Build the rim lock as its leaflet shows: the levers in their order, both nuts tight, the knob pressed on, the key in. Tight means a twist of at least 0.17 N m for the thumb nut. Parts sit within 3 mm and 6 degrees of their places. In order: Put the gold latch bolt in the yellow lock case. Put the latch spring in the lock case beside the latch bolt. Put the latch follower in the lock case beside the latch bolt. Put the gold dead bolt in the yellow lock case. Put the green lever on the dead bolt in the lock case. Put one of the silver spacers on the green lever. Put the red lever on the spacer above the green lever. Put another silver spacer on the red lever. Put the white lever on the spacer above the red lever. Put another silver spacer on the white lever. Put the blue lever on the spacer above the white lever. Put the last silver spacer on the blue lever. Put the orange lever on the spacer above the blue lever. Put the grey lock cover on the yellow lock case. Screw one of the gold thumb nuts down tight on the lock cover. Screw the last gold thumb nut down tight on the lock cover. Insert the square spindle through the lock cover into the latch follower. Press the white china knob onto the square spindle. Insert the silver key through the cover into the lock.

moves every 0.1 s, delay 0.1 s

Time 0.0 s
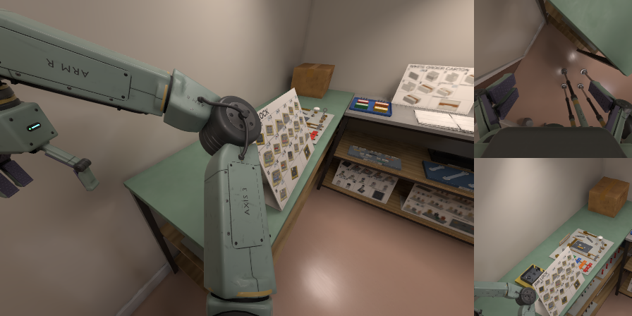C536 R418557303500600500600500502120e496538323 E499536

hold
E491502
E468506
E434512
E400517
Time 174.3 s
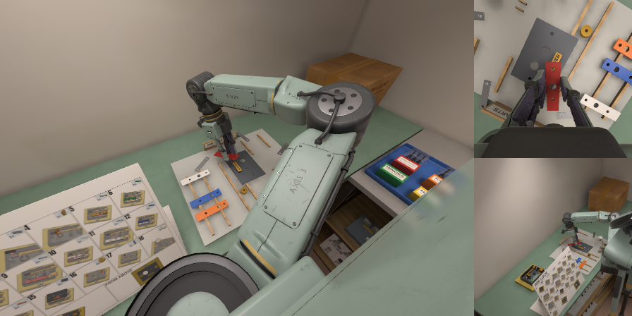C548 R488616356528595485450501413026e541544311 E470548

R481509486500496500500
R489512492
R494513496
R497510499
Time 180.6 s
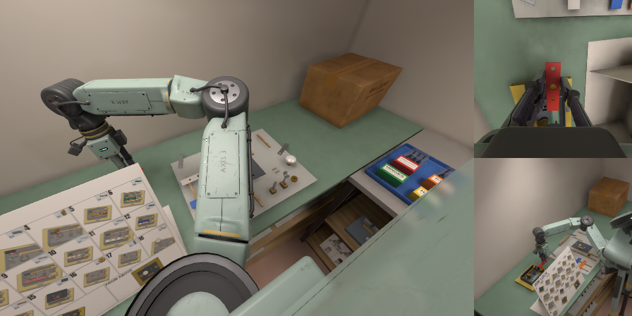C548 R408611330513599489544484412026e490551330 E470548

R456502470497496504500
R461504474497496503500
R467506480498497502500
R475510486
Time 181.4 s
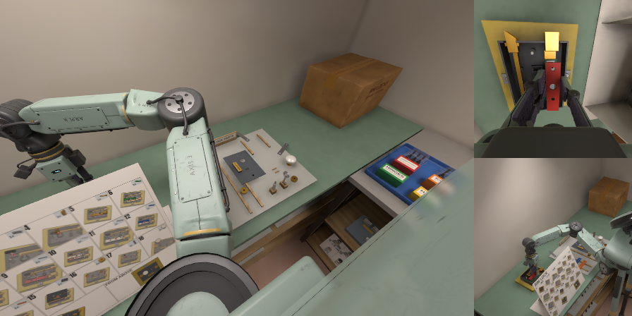C548 R386616317509598485550483415026e471556329 E470548

R499501499
hold
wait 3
R500501500
R501502500
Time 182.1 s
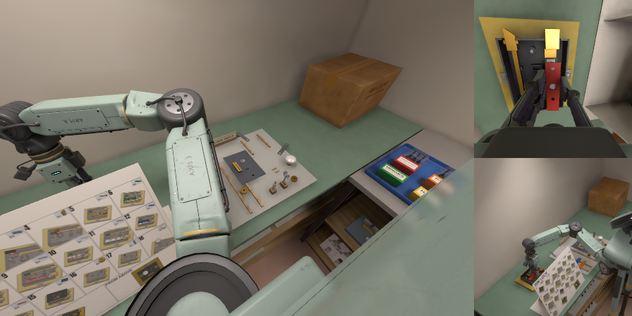C548 R385617316509598485550483415026e470557329 E470548

R501504500
R500504500
R500504500
R500503500
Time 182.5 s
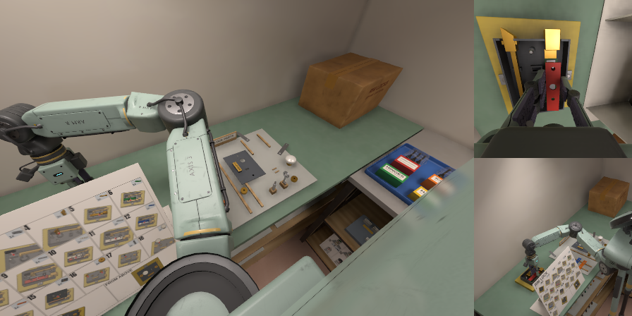C548 R386618316509598485550483415026e470557329 E470548

hold
hold
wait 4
R500500500500500500515
R500500500500500500505
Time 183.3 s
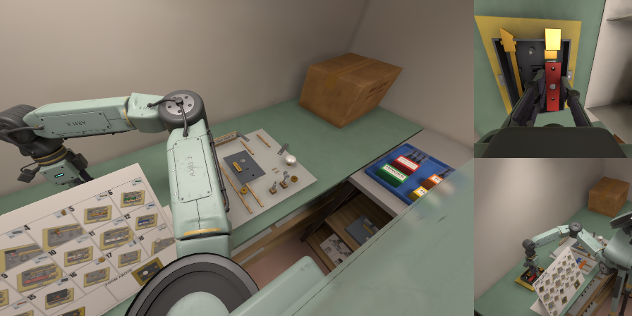C548 R386619316509598485550483415026e471558329 E470548

hold
hold
hold
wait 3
R501497500
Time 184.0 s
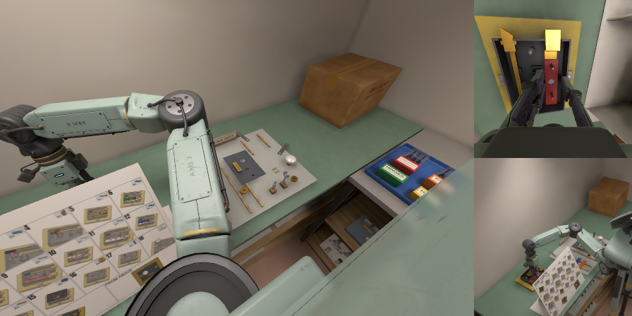C548 R386619316509598485550483415031e471558329 E470548

R502493501
R506487504
R510483508500499501500
R516484513500495501500
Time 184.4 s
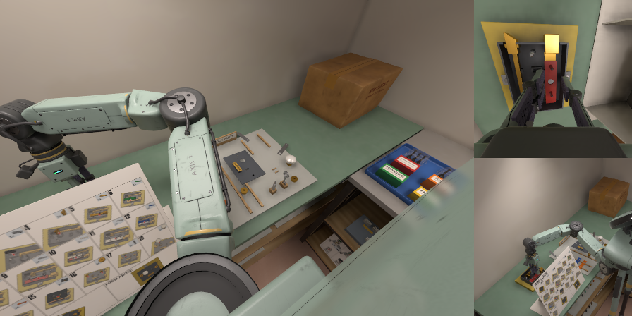C548 R388614318508599485551483416031e473555329 E470548

R520488517500491502500
R522493522501487503500
R523498524501484503500
R523500526501483503500
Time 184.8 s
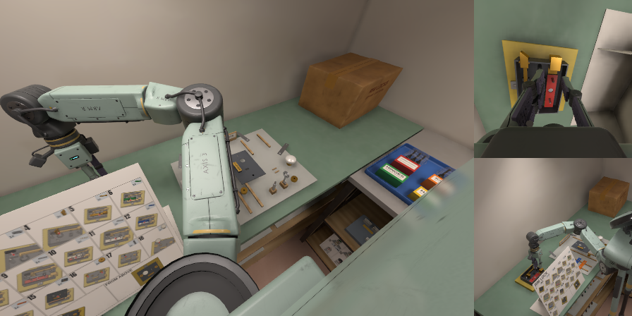C548 R397611326507599488565486425031e483555331 E470548

R523501527501482503500
R523502526502482503500
R523502525502483503500
R522501525502483503500
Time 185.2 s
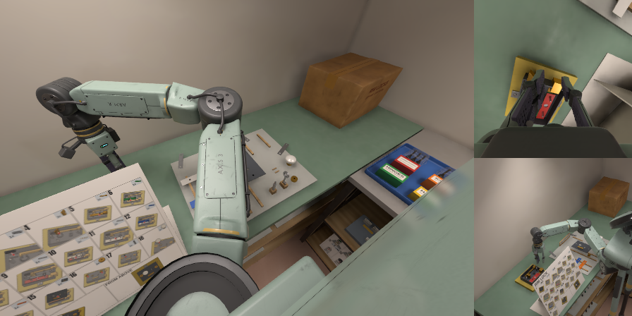C548 R406611337505599491582491444031e493557332 E470548

R523501527502482503500
R522502526502482502500
R523502526502483502500
R523501526503482502500
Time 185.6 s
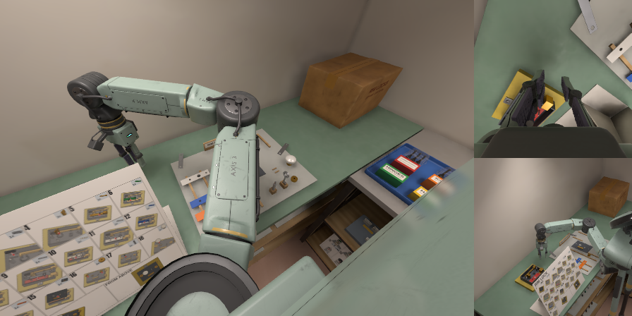C548 R416612348503600495594496466031e502560332 E470548

R523501526503482502500
R523502525502482502500
R523503526502483502503
R524508526502484501500
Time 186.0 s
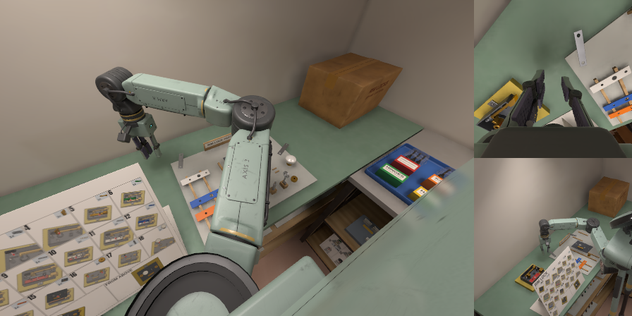C548 R425613359500600498600500491031e510562331 E470548

R525513526502484501496
R525519524501486500500
R525522523501487500493
R521523519501490500500
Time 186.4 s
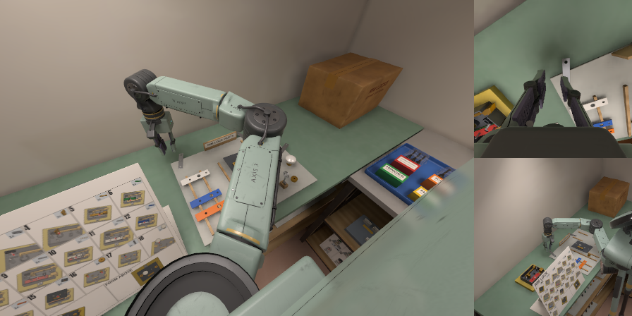C548 R435620369500600500599500512026e517567330 E470548

R515522513500493500500
R507515507
R503510502
R501504500501499500500
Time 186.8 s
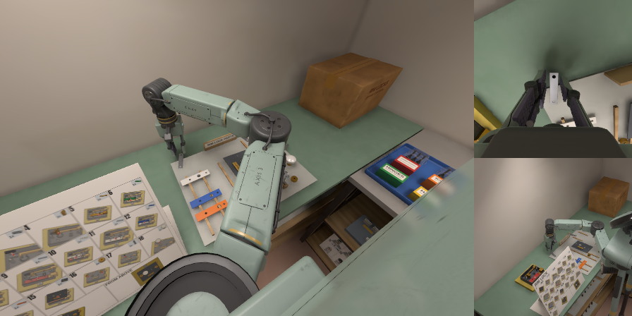C548 R439627373500600500598501518026e519571329 E470548

hold
R499499500500500500500
R499500500
hold
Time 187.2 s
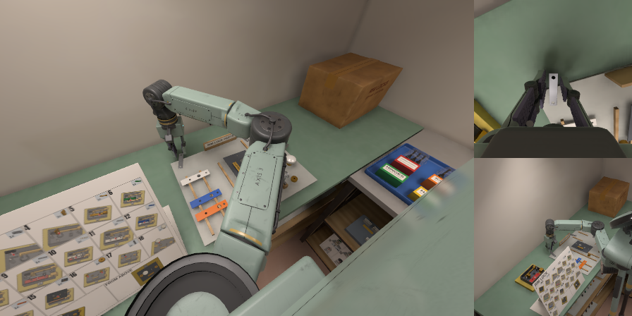C548 R439627373500600500598500519026e519571329 E470548

hold
R500501500
R500502500
R500504499
R500506499
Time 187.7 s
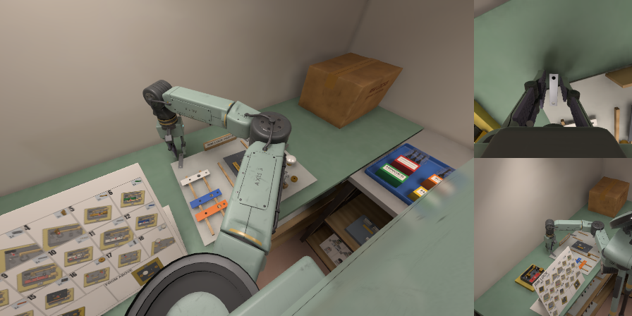C548 R439627372500600500598500519026e519571329 E470548

R500507499501501499500
R500507499
R500505499
R501503499
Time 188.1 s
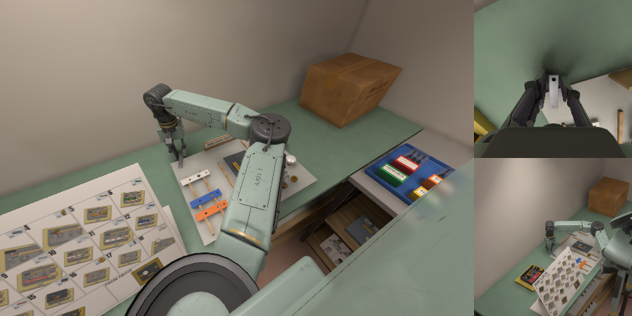C548 R439630372500600501598499518026e519572329 E470548

hold
R500501500
hold
hold
R500500500500500500486
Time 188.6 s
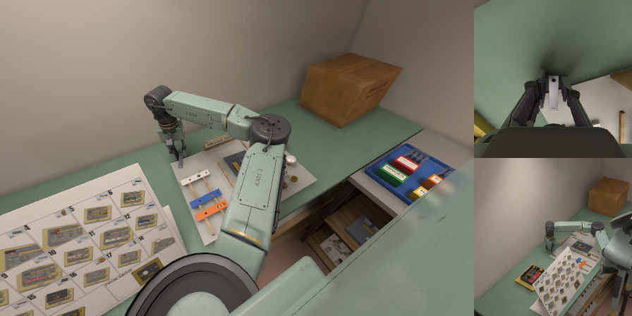C548 R440631372500600501598499518026e519572329 E470548

hold
hold
hold
hold
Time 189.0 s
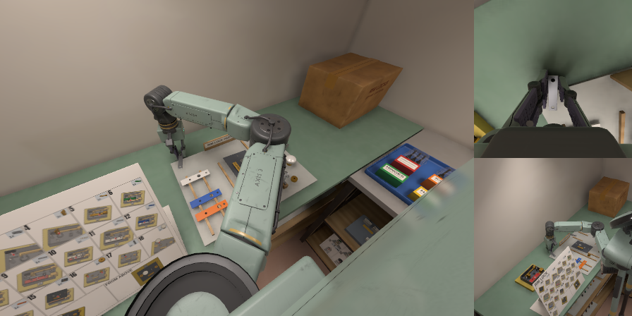C548 R440631372500600501598499518018e519572329 E470548

hold
R500500500500500500494
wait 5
R500497500
R500493500
R499487498500501500500
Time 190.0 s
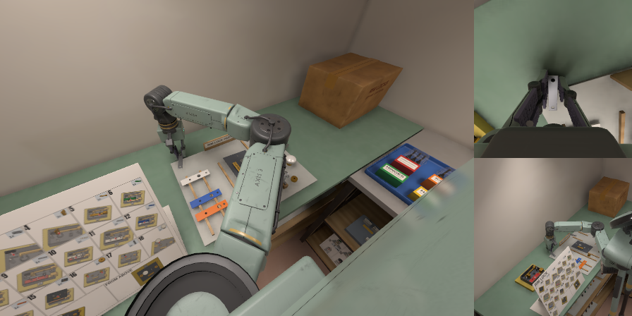C548 R440630372500600501598499518017e519572329 E470548

R497483496500503500500
R492480491500507500500
R487479485499511500500
R484479479499514500500
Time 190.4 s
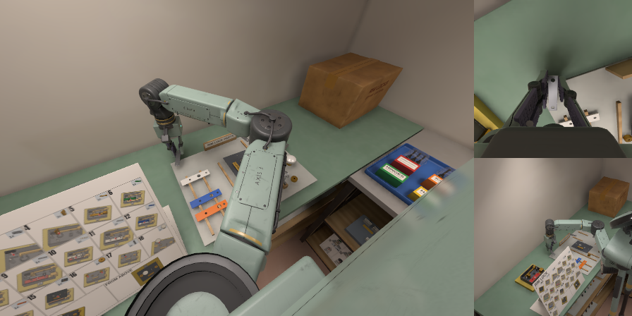C548 R437623369500600501599500511017e518567329 E470548

R482480477500517500500
R479481475500518500500
R478483476500518500500
R477488474500518500500
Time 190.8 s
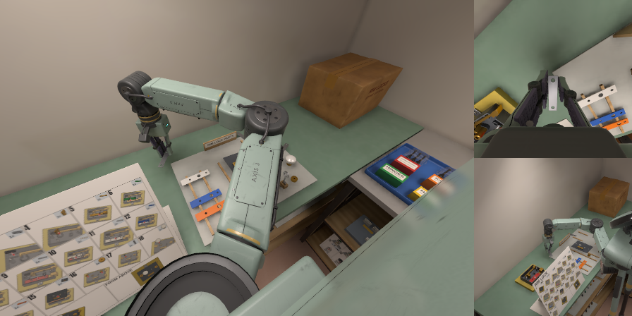C548 R430615360501600501599499487017e514562330 E470548

R477492473500518500500
R477497473499518501500
R477498473499518501500
R477499473500518500500
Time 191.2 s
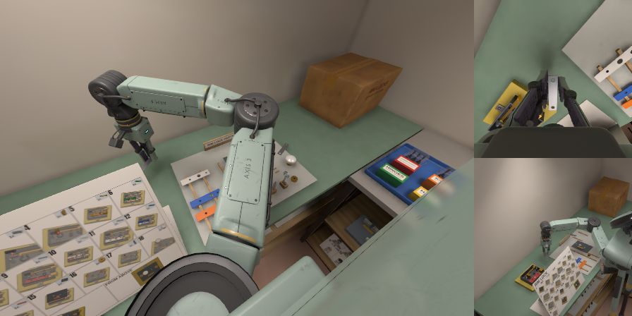C548 R420612349500600500592500462017e507559330 E470548

R476499473500518500500
R477500474500518500500
R476500474500519501500
R476499474500518501500
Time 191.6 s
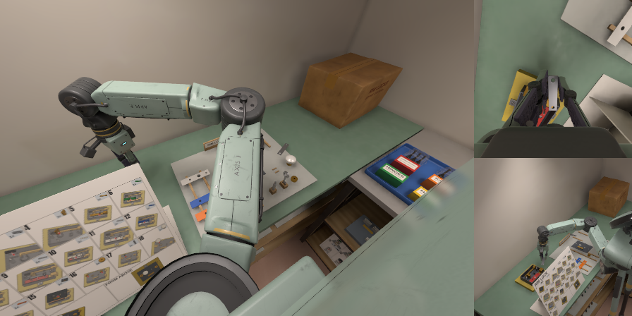C548 R410612338501600501579500439017e499556331 E470548

R476499474499517500500
R477499474499517500500
R477500475500517500500
R478503477500514501500
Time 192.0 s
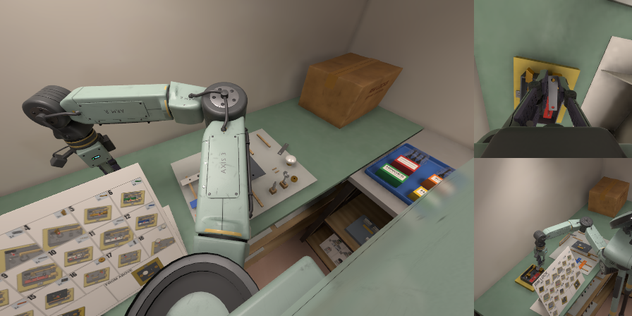C548 R401611327501600500562500421017e489553331 E470548

R480506482500510501500
R483510487
R486512491500502500500
R490510494
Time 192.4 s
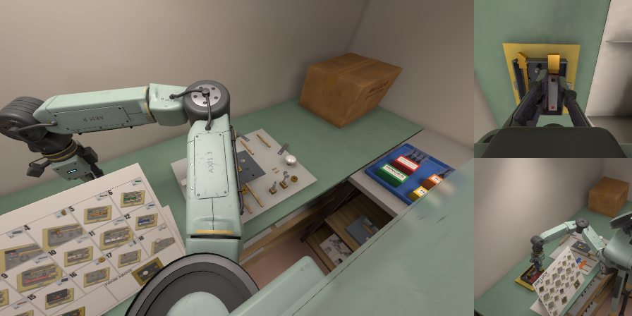C548 R393614320500600500552500414017e482554330 E470548

R494506497
R497503499
hold
R500500500
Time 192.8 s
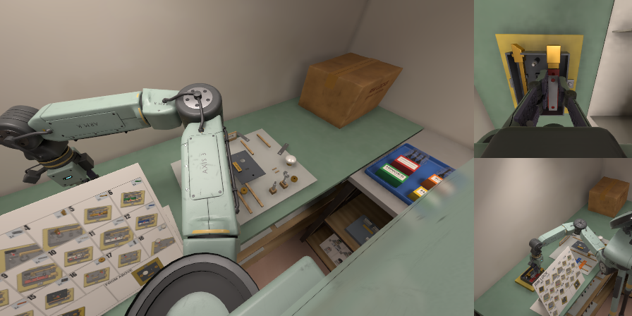C548 R390617319500600500551500414017e480554330 E470548

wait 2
R501500500
R501502500
R500504500
R500505500
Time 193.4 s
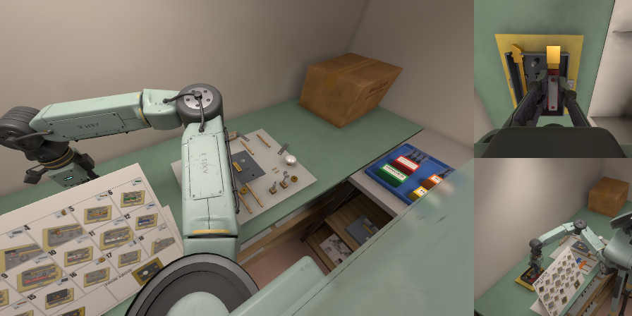C548 R391618319500600500551500414017e480555330 E470548

R500506500
R501507499
R500508499
R500507500
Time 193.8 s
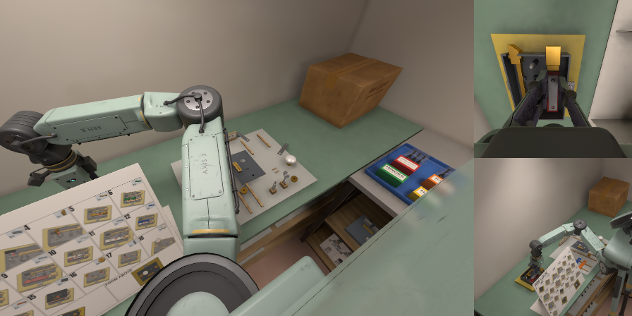C548 R391620318500600500551500414017e480556331 E470548

R500506500500500500500
R501504500
hold
hold
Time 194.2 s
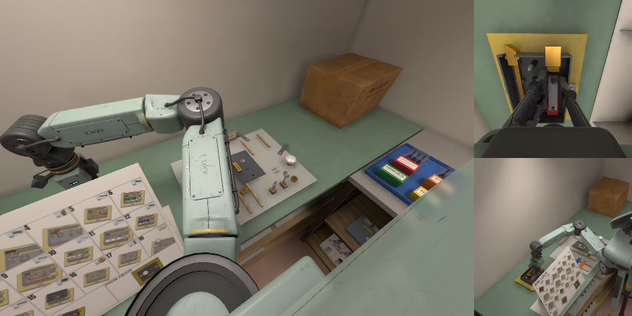C548 R391622318500600500551500414017e480557331 E470548

R500500500
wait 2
R500500500500500500514
R500500500500500500504
hold
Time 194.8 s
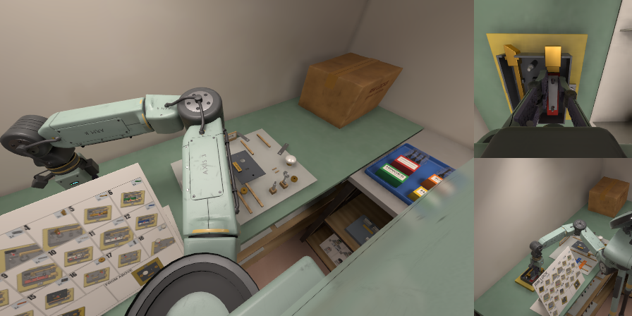C548 R391622318500600500551500414022e480557331 E470548

hold
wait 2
R500497500
R500493500
R502486501
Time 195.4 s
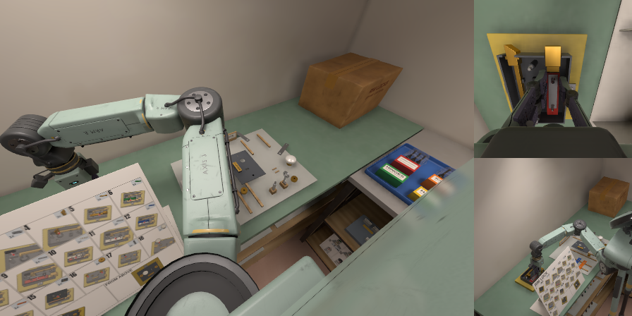C548 R391621318500600500551500414022e480556331 E470548

R505480503
R513477507
R521478512500500500505
R531485517
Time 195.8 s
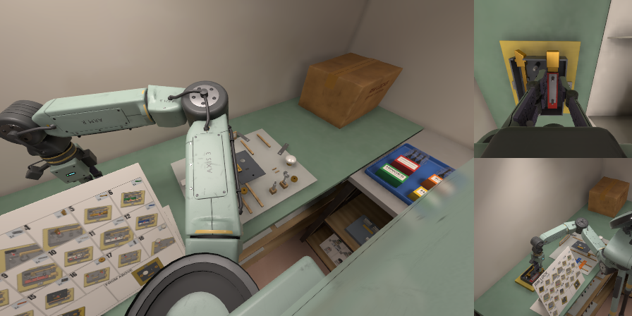C548 R396612321500600501551501414022e486552330 E470548

R539491521499500500504
R545497524
R548500526
R548502526500500499500
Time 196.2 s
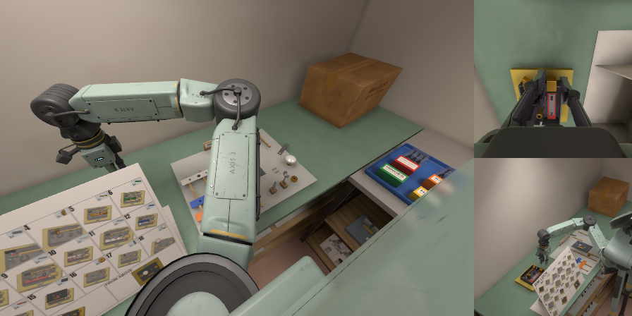C548 R414610331499600500551500414026e504552329 E470548

R548502525500500499504
R547502525
R548502524500500499506
R548502523
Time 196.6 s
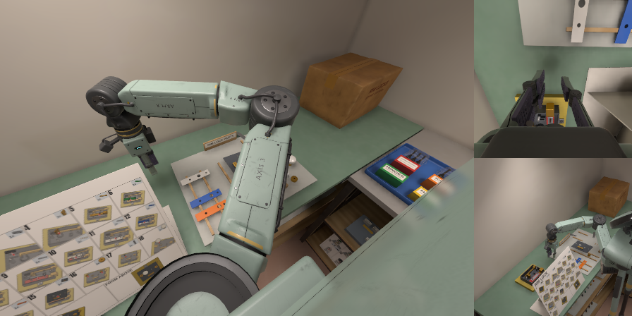C548 R434611341500600500551500414033e523554325 E470548

R547503520
R546507513500501500500
R544512505500501500503
R540516498
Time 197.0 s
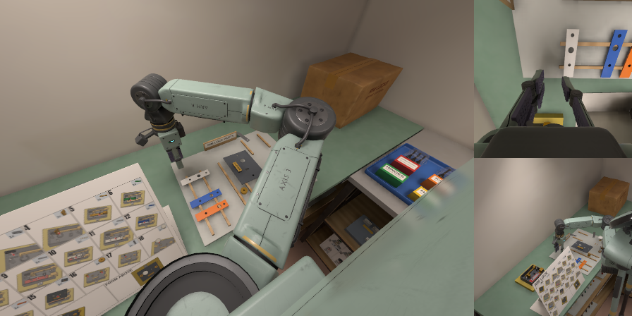C548 R453614347500600500550500414035e538558318 E470548

R535518494500500500500
R525519494
R517519496
R507514498
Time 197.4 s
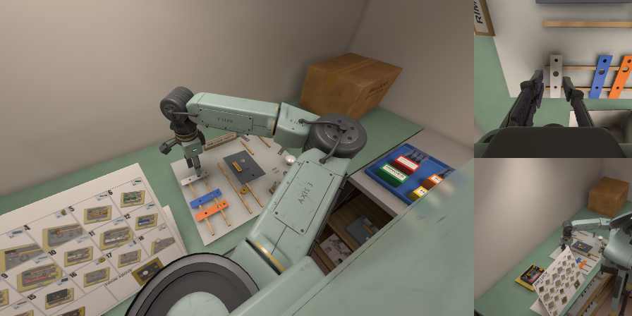C548 R464621345499600500550501414036e548562311 E470548

R502509500
hold
R500502500
hold
